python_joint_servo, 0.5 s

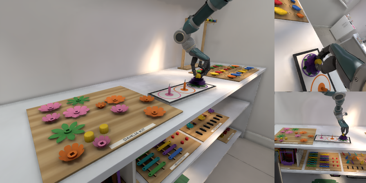R joints 44 79 -84 65 78 -82 150, 261 -650 81, 0 0 -100, -93 -36 -1, 17, tips 15 28 124, 24 58 125, 6 62 126, -11 43 56, -22 42 51. Torso joints 815. Base. Camera 100 158 261, 54 -77 -35, -82 -57 -2
arm.servo_j([0.766, 1.383, -1.462, 1.131, 1.362, -1.427, 2.619])
arm.gripper.move(0.017)
arm.move_thumb(0.015, 0.028, 0.124)
arm.move_index(0.024, 0.058, 0.125)
arm.move_middle(0.006, 0.062, 0.126)
arm.move_ring(-0.011, 0.043, 0.056)
arm.move_little(-0.022, 0.042, 0.051)
torso.move(0.815)
base.move(0.000, 0.000, 0.000)

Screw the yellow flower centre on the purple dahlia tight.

arm.servo_j([0.767, 1.376, -1.459, 1.118, 1.370, -1.435, 2.622])
arm.gripper.move(0.029)
arm.move_thumb(0.015, 0.021, 0.124)
arm.move_index(0.024, 0.066, 0.125)
arm.move_middle(0.007, 0.070, 0.126)
arm.move_ring(-0.011, 0.042, 0.057)
arm.move_little(-0.021, 0.041, 0.052)
